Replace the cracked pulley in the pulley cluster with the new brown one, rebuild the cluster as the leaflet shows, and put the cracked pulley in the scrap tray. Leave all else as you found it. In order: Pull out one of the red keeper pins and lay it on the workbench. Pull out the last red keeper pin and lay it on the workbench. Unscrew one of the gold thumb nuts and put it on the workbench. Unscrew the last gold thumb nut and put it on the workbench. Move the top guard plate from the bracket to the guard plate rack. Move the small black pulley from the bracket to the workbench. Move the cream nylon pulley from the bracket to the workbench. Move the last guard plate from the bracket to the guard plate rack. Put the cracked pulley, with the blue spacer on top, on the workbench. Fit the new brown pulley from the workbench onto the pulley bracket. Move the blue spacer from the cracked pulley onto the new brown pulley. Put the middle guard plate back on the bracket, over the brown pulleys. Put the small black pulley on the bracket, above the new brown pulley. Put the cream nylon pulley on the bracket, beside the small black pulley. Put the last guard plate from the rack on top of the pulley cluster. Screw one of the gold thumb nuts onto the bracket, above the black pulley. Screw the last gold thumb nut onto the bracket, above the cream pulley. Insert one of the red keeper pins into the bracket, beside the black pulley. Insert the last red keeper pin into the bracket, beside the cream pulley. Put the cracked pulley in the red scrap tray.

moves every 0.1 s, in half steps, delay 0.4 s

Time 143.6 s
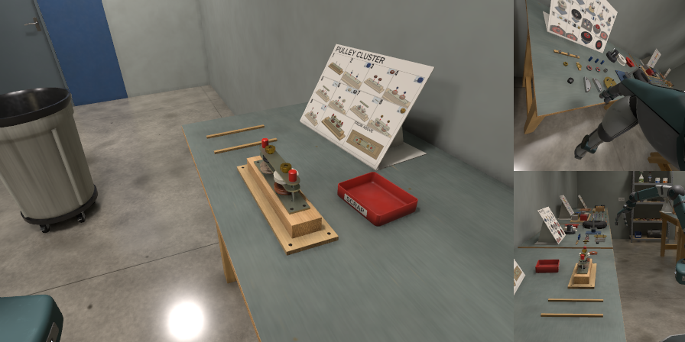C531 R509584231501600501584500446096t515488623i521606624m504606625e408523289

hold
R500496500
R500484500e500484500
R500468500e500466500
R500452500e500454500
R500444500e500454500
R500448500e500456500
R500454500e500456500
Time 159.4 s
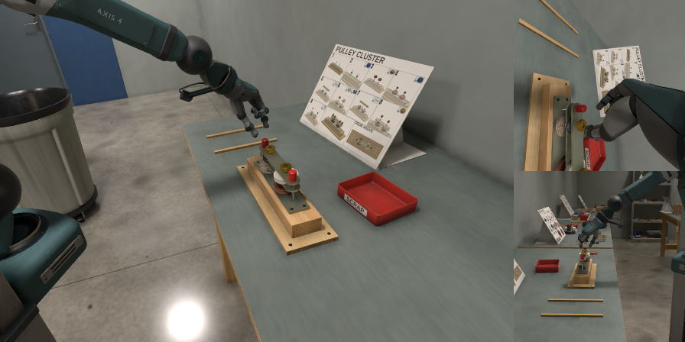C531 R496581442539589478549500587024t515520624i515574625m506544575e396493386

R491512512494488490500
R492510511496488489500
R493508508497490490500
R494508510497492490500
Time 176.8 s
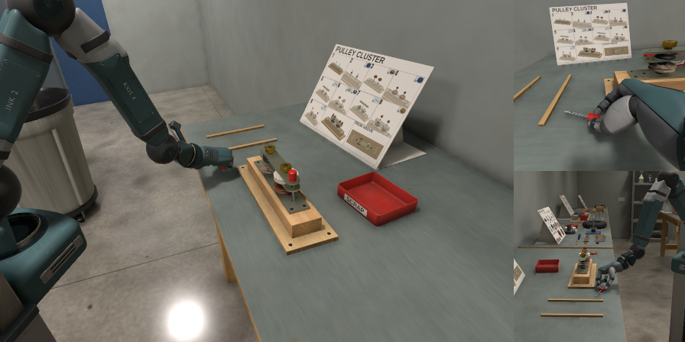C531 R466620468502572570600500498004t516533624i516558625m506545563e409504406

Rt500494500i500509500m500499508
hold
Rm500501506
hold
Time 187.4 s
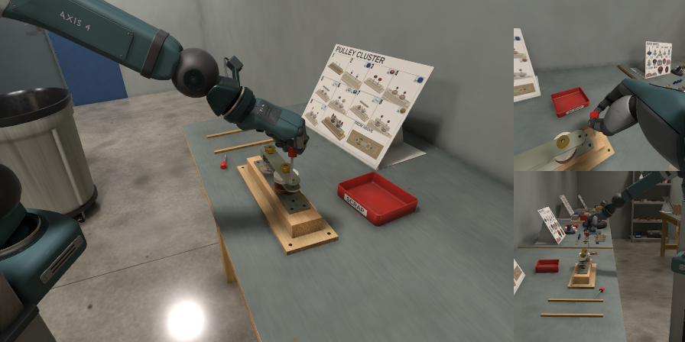C531 R512573396524586545588500453004t516533624i516559625m507545562e394491375

R502502478485488506500
R501504477485488506500
R498506476483486507500
R498504476482484505500
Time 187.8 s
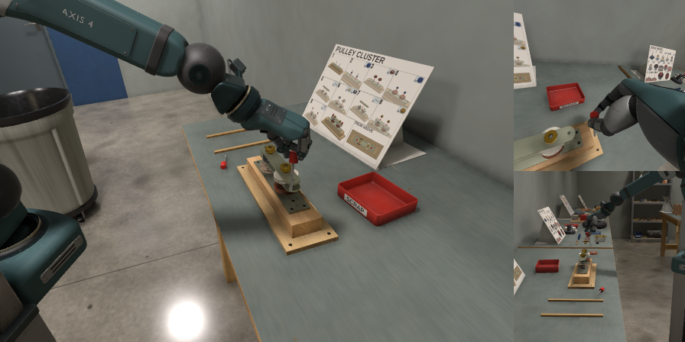C531 R512575391516592536592500460004t516533624i516559625m507545562e396492375

R498504476482484505500
R498504476482484505500
R501504477482482505500
R501508481481480503500
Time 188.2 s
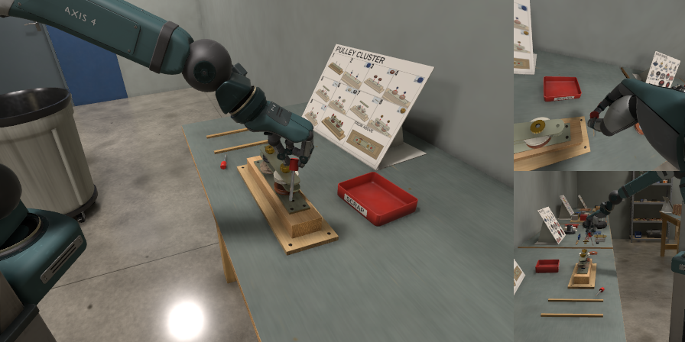C531 R512576386509596526595500470004t516533624i516559625m507545562e397492374

R500512484481478503500
R499516487480478502500
R498518488480476502500
R496520489480476502500
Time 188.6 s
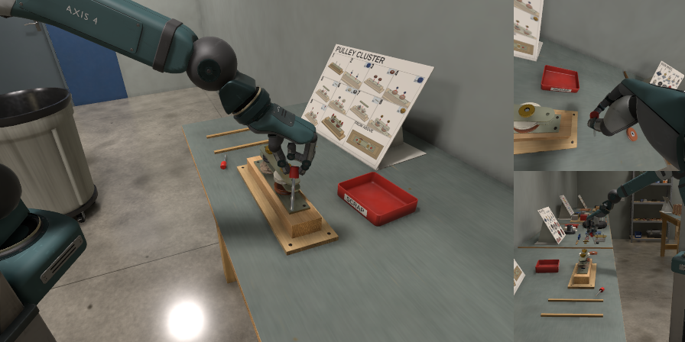C531 R512576382503599516598500481004t516533624i516559625m507545562e398493373

R496520489481476499500
R497520490481476499500
R496520489480474497500
R498520488480474497500
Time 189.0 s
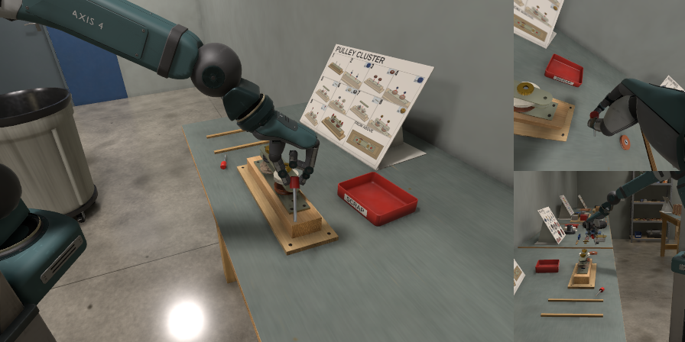C531 R511580378500600503600500498004t516533624i516559625m507545562e400493373

R495520487480476497500
R495522487482478496500
R496522489481478495500
R495520487481478495500
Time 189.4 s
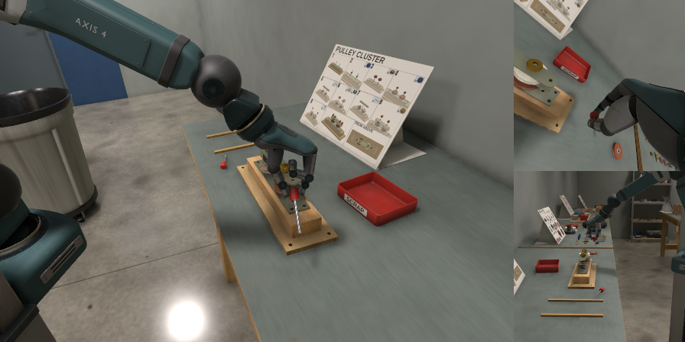C531 R510584375503599488599499516004t516533624i516559625m507545562e402494373

R494520485480478493500
R493520488482480492500t502525490
R492520490482482492500
R494520490484484493500
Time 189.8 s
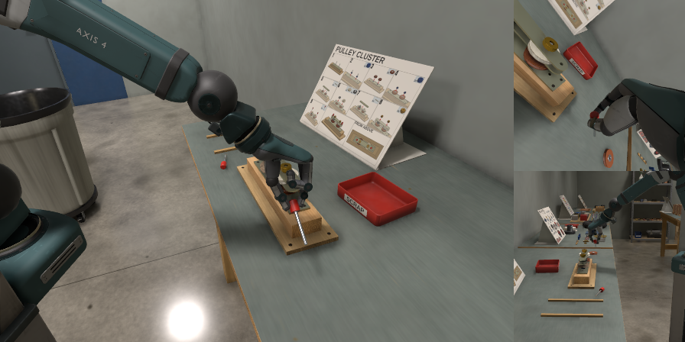C531 R510589372510596474594500534004t516533624i516559625m507545562e402494373

R496520489484484493500
R496520489483484491500
R494520490483486491500
R494520490485488490500
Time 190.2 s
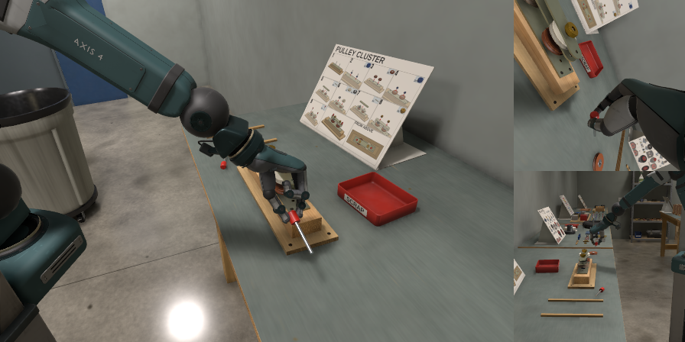C531 R509593369518592465589499545004t515533624i516559625m507545562e402494373

R494520490485488490500
R493520488485490490500
R495520487486490492500
R496520489488492491500
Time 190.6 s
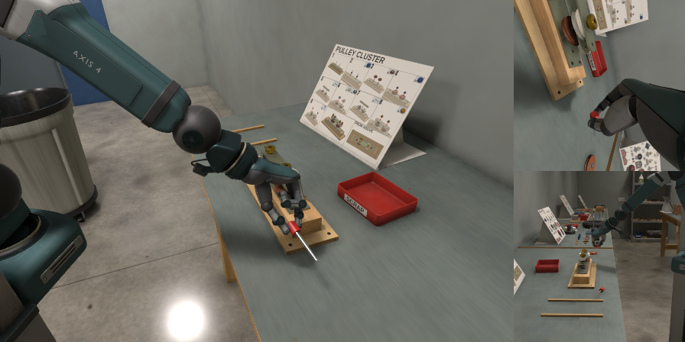C531 R508597367528586457584500554004t515533624i516559625m507545562e403494372

R496518489488492491500
R497516490488492491500
R497516490488494491500
R499518489488494491500
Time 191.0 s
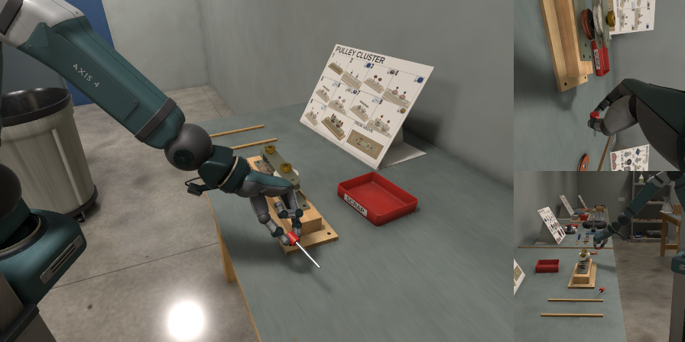C531 R508601364537579452580500560004t515533624i516559625m507545562e404495372

R499518489488494491500
R497518490491496491500
R497520490492496493500
R496530493493498495500
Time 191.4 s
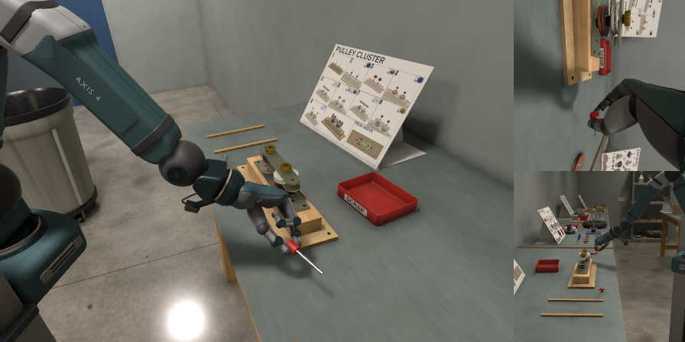C531 R508604362545572447577499564004t515533624i516559625m507545562e407496372

R497542495495498496500
R498550497
R499548498
R500530500
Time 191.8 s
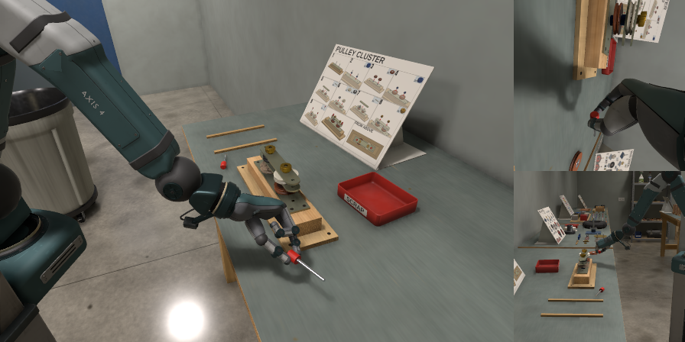C531 R507608360551566444574500567004t515533624i516559625m507545562e410497371

hold
hold
hold
R500500500
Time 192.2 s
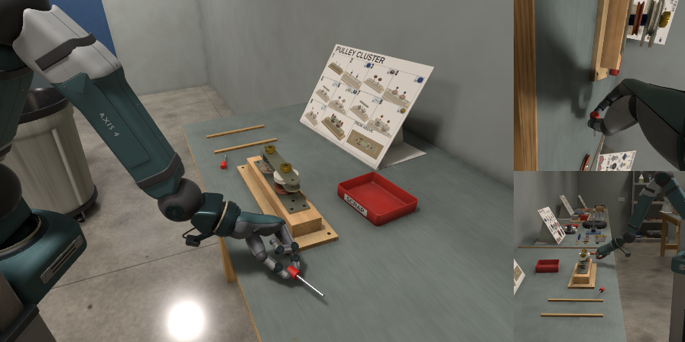C531 R507617359552564443574500567004t515533624i516559625m507545562e418502370

R500502500
hold
R500502500
R500504500
hold
R500504500
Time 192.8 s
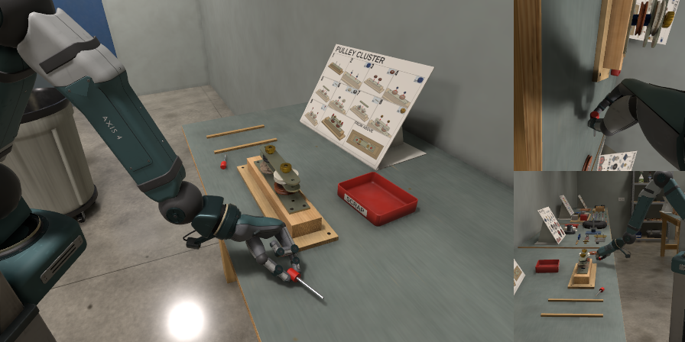C531 R507618359552564443574500567004t515533624i516559625m507545562e420503370

R500504500
R500504500
R500504500
R498504501
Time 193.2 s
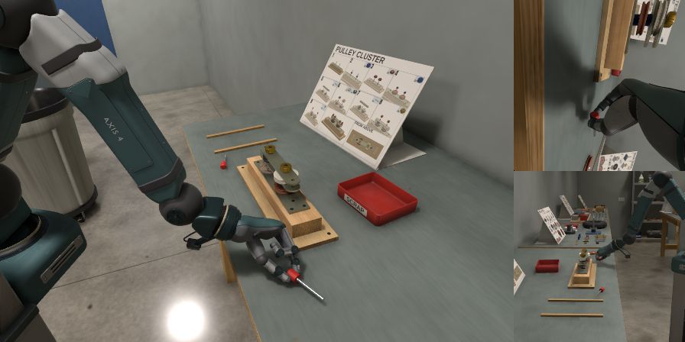C531 R507619359552564443574500567004t515533624i516559625m507545562e420503370

hold
hold
R500502500
hold
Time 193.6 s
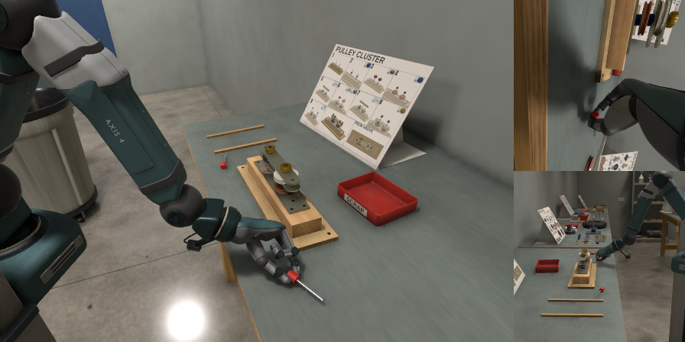C531 R507620360552564443574500567004t515533624i516559625m507545562e421504370

R502504499
hold
R502502499
R502502499
R500504500
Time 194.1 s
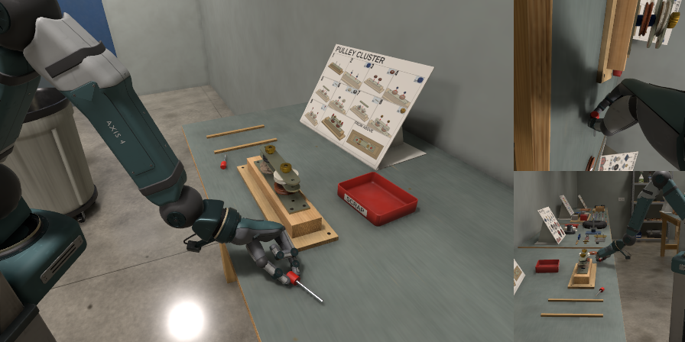C531 R507620360552564443574500567004t515533624i516559625m507545562e421504370

hold
hold
hold
R500502500
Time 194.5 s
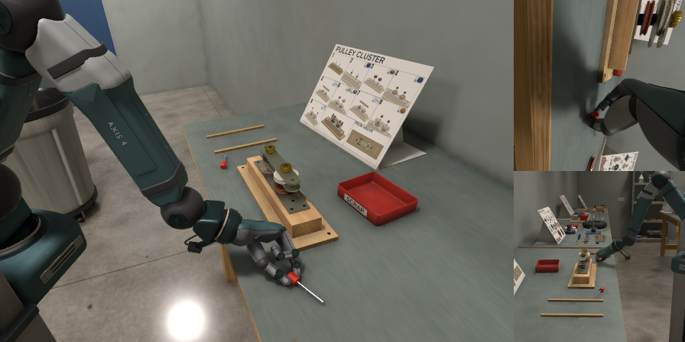C531 R507621359552564443574500567004t515533624i516559625m507545562e422505370

hold
R500504500
R498506501
R500500500
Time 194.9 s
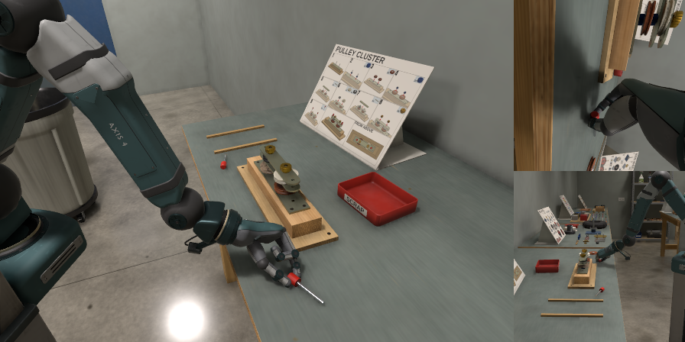C531 R507621360552564443574500567004t515533624i516559625m507545562e422505370

hold
hold
hold
hold
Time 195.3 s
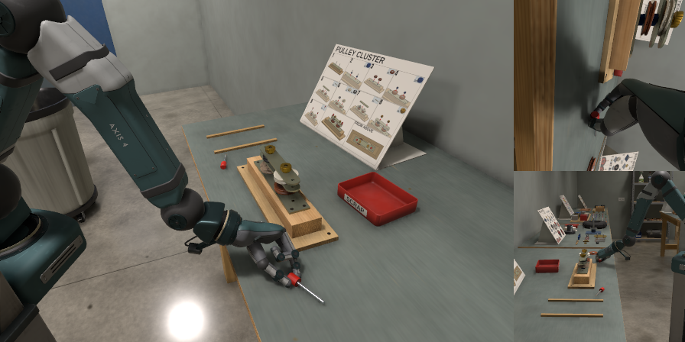C531 R507621360552564443574499567004t514533624i516559625m507545562e423505370

hold
Rt503520493i504479492
R498500501t501508498i501492498
Rt500499500i500501500
Rt500497500i499503500
Rt500495500i499504500
Rt500488500i499512499m500500502
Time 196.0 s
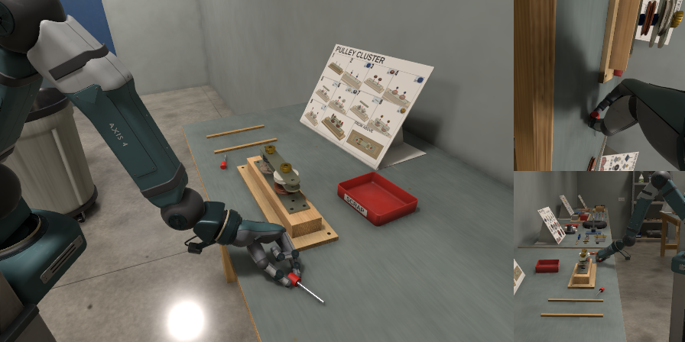C531 R507621360552564443574500567004t515533624i516559625m507545562e422505370

Rt500490500i499510499m500498507
Rt501494500m500499505
Ri500502500m500499508
hold
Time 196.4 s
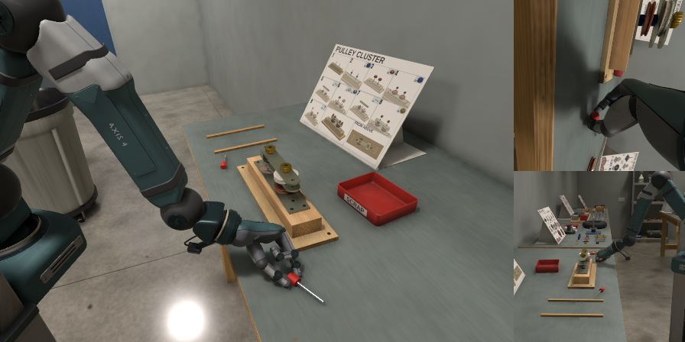C531 R507621360552564443574500567009t514530624i516563626m507545562e422505370

Rm499500505
hold
hold
R500488500504502503500t500497500i500503500m500500501
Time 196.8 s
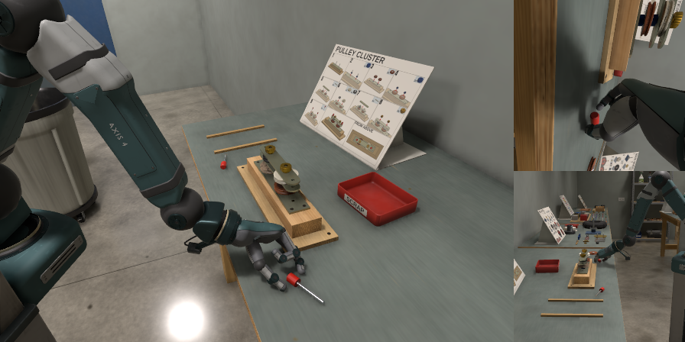C531 R507621360552564443574500567022t515521624i515572625m507544569e422505370

R500474500505504504500
R500462500506504506500i500502500
R499460503508504507500
R499458503508506507500
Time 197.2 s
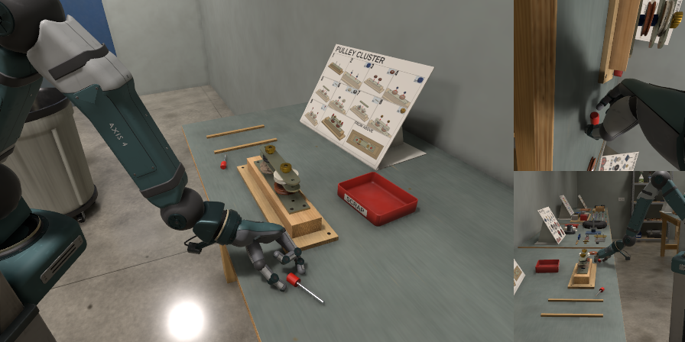C531 R507621360552564443574500567022t515521624i515573625m506544574e422505370

R497458504508506507500
R498458505509506509500
R500458509509506509500
R502462515512506509500
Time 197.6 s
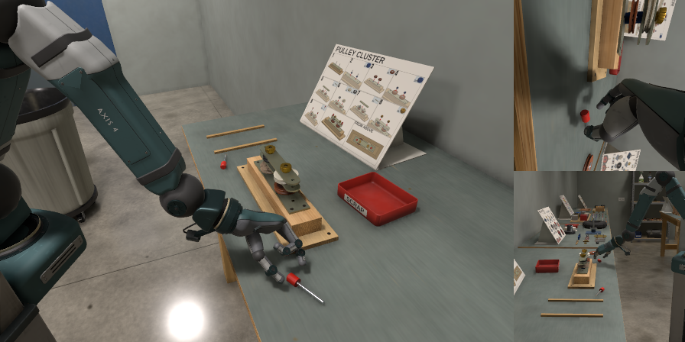C531 R507615360548569445576500565026t515518624i515575625m506544574e416501370

R502466520512506509500
R502470524512506509500
R501472527513506511500
R502474529515506510500
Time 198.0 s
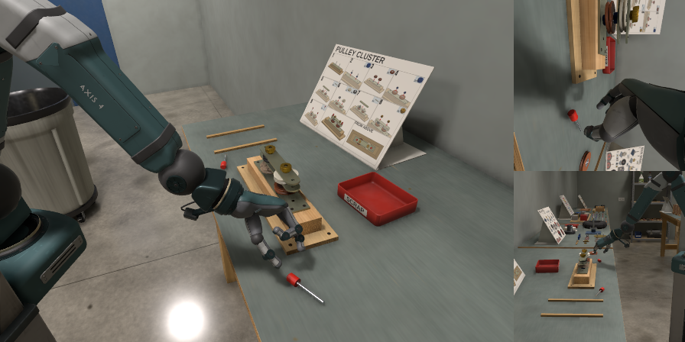C531 R506606361542575448578500562026t515518624i515575625m506544574e408496371

R504472528515508510500
R505470529515508510500
R504470532515510510500
R504468532517510509500
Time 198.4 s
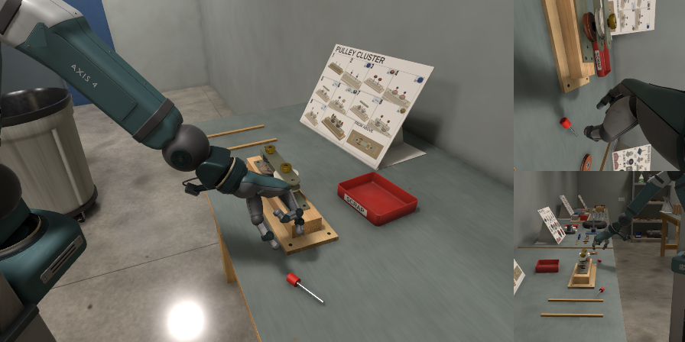C531 R506600366534582454581500559026t515518624i515575625m506544574e403494372

R502468533517512509500
R503470530517512509500
R503472530517512509500
R503474530517514509500
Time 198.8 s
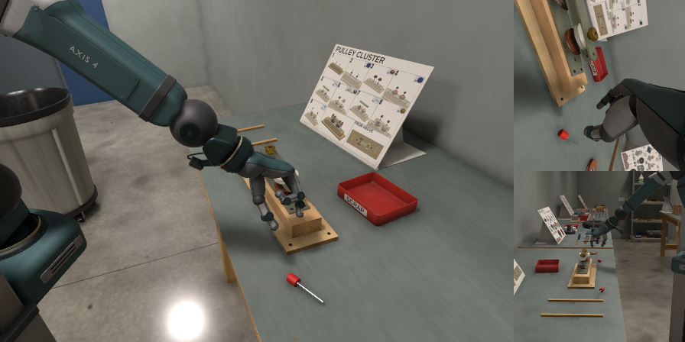C531 R507595372525588461584500554026t515518624i515575625m506544574e400493373

R504472532516514507500
R505472529517516506500
R505472529517516506500
R504478537515514506500
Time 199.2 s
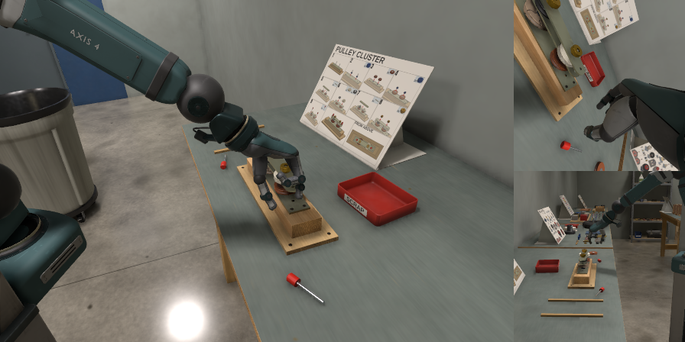C531 R507588379516594469589500546026t515518624i515575625m506544574e399493374

R505484545515510506500
R504492553514508504500
R504498557514506504500
R505500559511504503500
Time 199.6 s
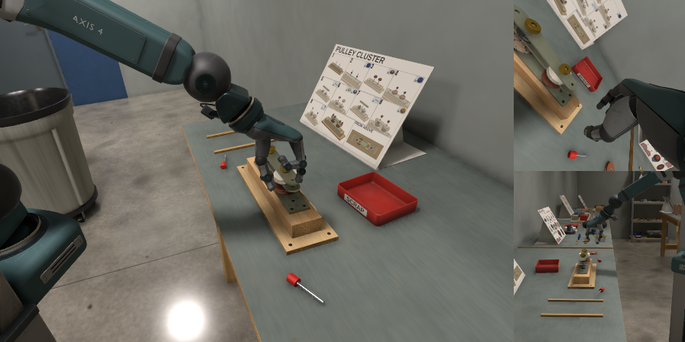C531 R507583385508598480593500536026t515518624i515575625m506544574e398493375

R505500559511504503500
R503498555511504503500
R504498553511504503500
R507498549510504501500
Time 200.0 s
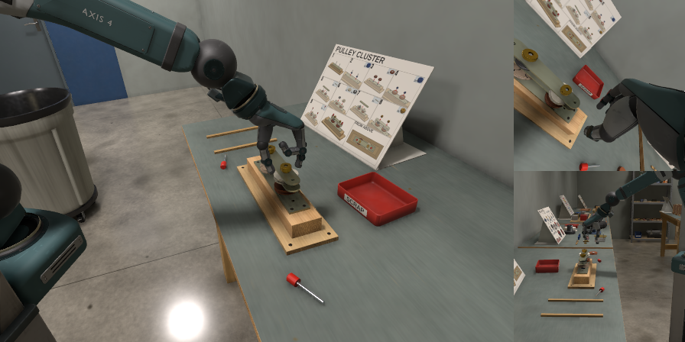C531 R508581395504599489595500530026t515518624i515575625m506544574e399493377

R506504544508504502500
R504522532505502502500
R500538516
R498530505
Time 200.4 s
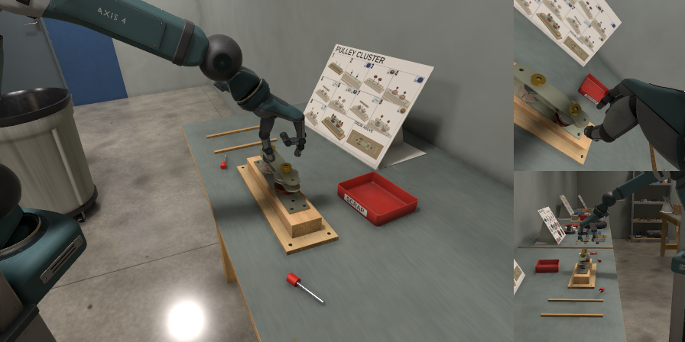C531 R509581408501600497596500527026t515518624i515575625m506544574e403494380

hold
hold
hold
R500504500t500504500i500497500
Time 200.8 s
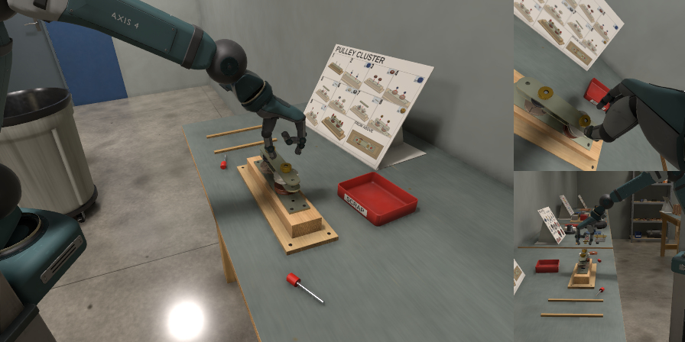C531 R510585413500600500597500526026t515518624i515575625m506544574e405496382

R500510500t501512498i501489498m500500498
R503514501t500505500i500496500m500500499
R503516501t501513498i501488498m500500498
R500516500t499495501i499504501m500500501
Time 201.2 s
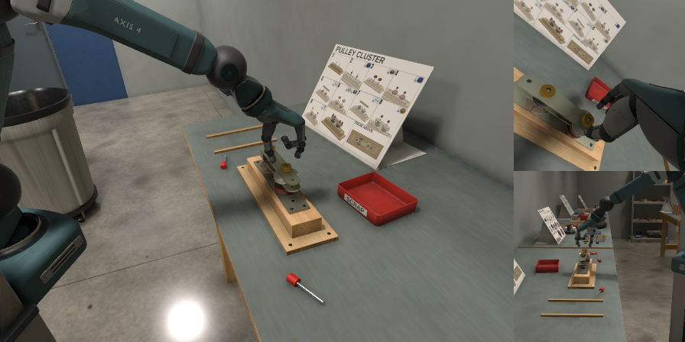C531 R509586413500600500597500526026t515518624i515575625m506544574e405496382

R498516501
R498514501m500500502
R498512501
hold
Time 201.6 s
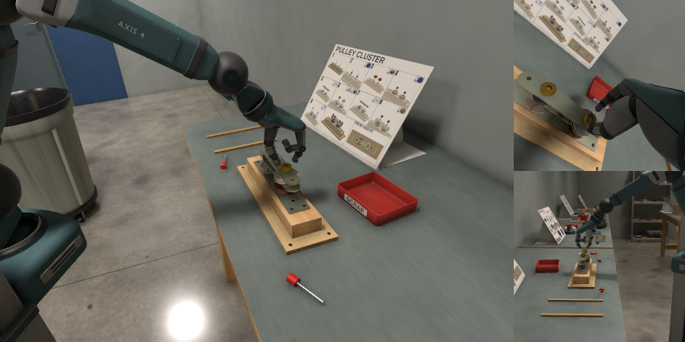C531 R510589414500600500597500526010t516529623i516566624m506544572e407496382

hold
hold
Rt500506500i500495500
hold
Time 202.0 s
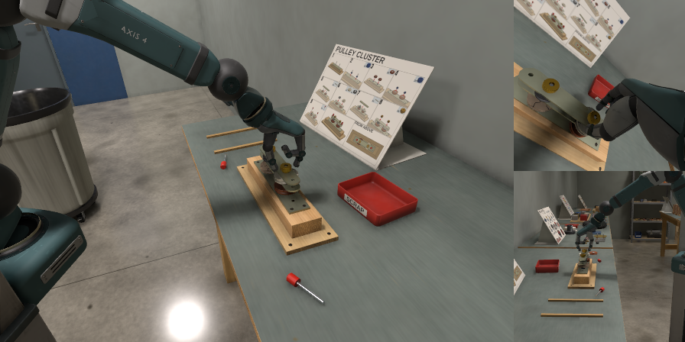C531 R509592414500600500597500526021t515522624i515572625m506543574e408497382

Rt500506500i500495500
Rt500505500i500495500
Rt500504500i500495500
Rt500499500i500495500
Rt501503499i501496499
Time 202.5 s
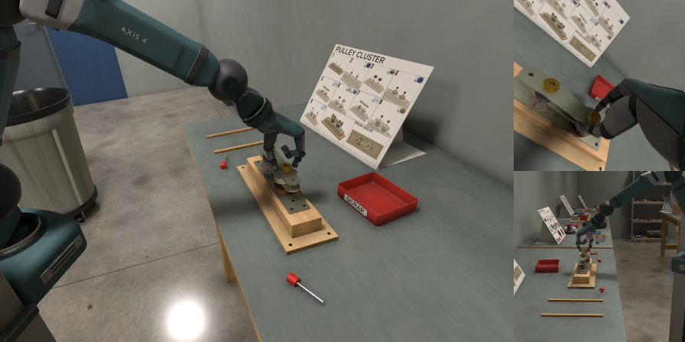C531 R509592414500600500597500526014t515527624i515568625m506543574e408497382

Rt501507498i501493498m500500497
Rt501511497i501490497
R500500500m500500497
Rt501511497i502489497m500500497
Ri502490497m500500497
Rm500500497
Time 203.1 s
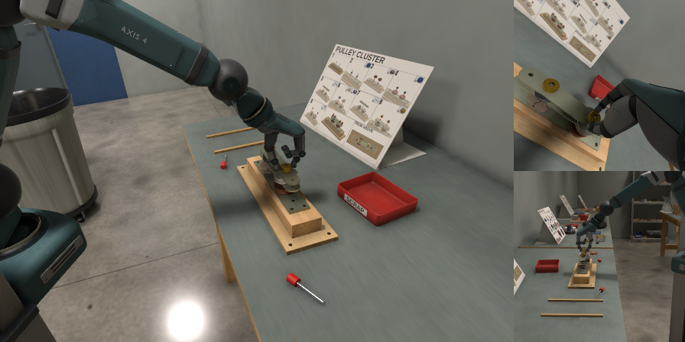C531 R509592414500600500597500526011t515528624i516565626m506544574e408497382

Ri501490497m500500497
hold
Rm500500497
hold
Rm500500497
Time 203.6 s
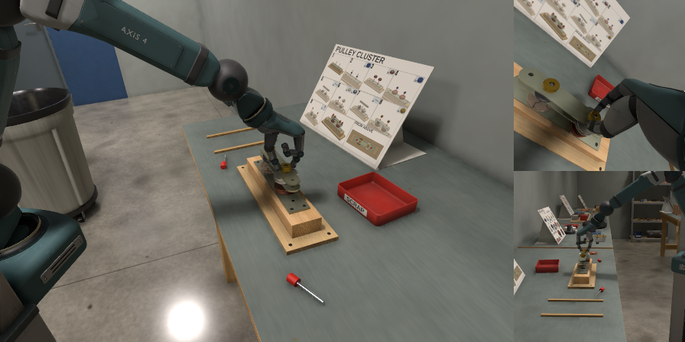C531 R509592414500600500597500526010t515529624i516564625m506544567e408497382

hold
hold
Rm500501499
hold
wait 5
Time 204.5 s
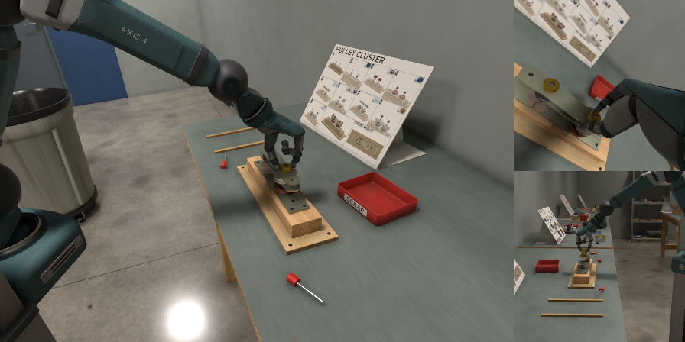C531 R509592414500600500597500526011t515529624i516564625m506545563e408497382

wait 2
Rt501507498i501493498m500500501
Rt500496500i500504500m500500502
Rt500495500i500505500m500500503
Ri499504500m500500503
Rt501498500
Rt502499500m500500502
Rt502501500i500499500
Rt501506499i501493499m500500502
Rt500514498i501486498
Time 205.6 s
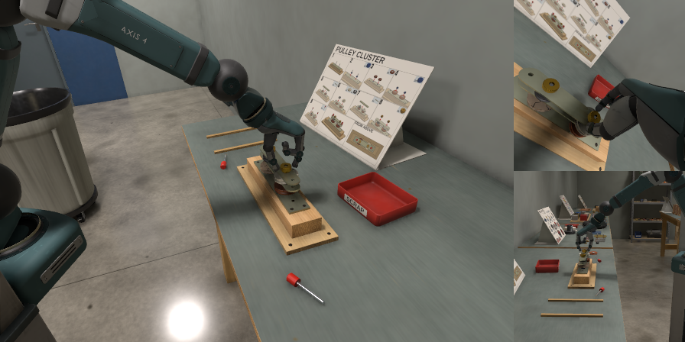C531 R509592414500600500597500526018t515524624i515569625m506545566e408497382

Rt500518496i502483496
Rt497515496i503485496m500500501
Rt496514496
Rt496515496i503485495
Rt496516496i503484495
Rt495517496i504484495
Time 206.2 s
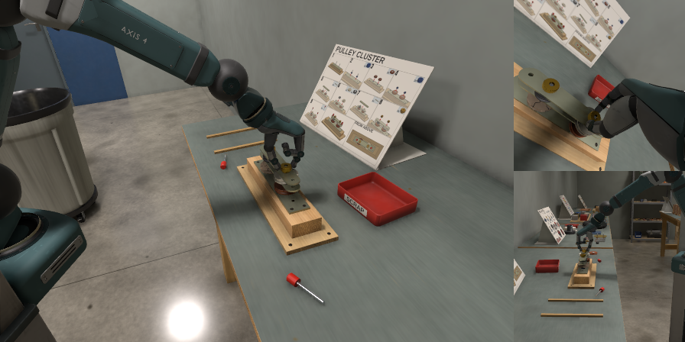C531 R509592414500600500597500526010t517529624i515564625m507544568e408497382

Rt495518496i504484495
Rt495519496i503483495m500500501
Rt495519496
R502502499500500500500i500483495
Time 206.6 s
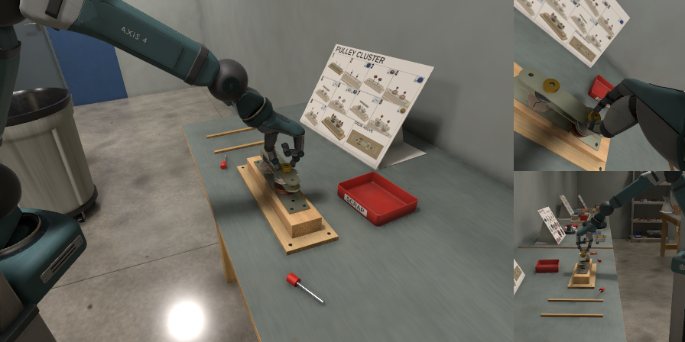C531 R509592414500600500597500526009t515530624i518564625m506544569e408497382

Rt487504498i504499500
Rt485502498i506502500
Rt485501498i504503500
Rt497498499i500505500
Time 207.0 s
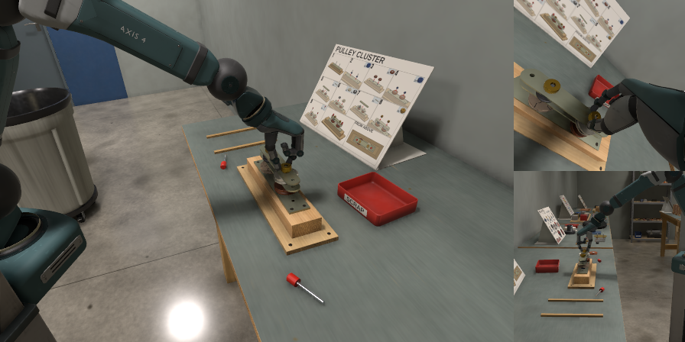C531 R509591414500600500597500526006t514531626i525559625m506544570e408497382

Rt507493500i492508500
Rt515493500i486508500
Rt515495500i486505500
Rt510501499i491498499
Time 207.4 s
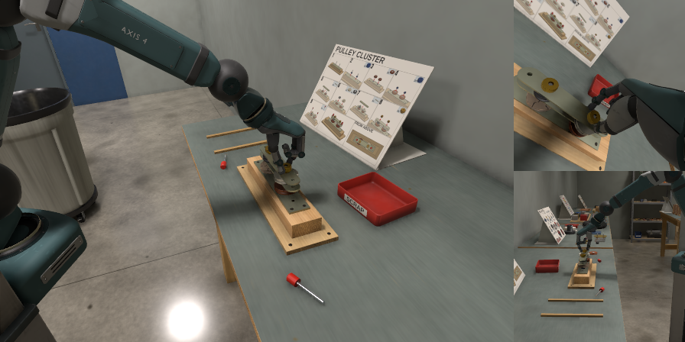C531 R510592413500600500597500525006t499532624i531561625m506544570e408497382

Rt505510498i498490498
Rt501516497i501483497
Rt497515497i502484497
hold
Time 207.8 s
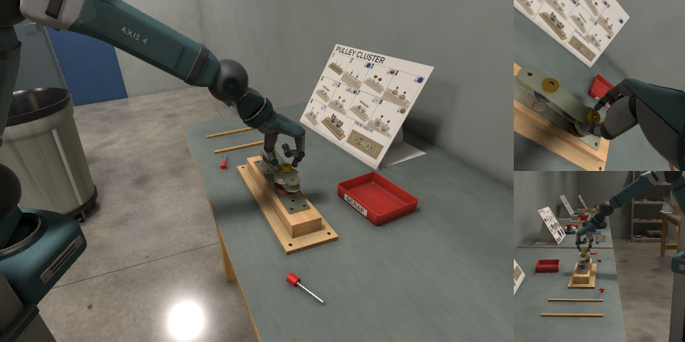C531 R510592413500600500597500526016t514525624i517569625m506544570e408497382

Rt497515496i503485495
Ri504485495
Rt497516496i504484495
Ri504484495
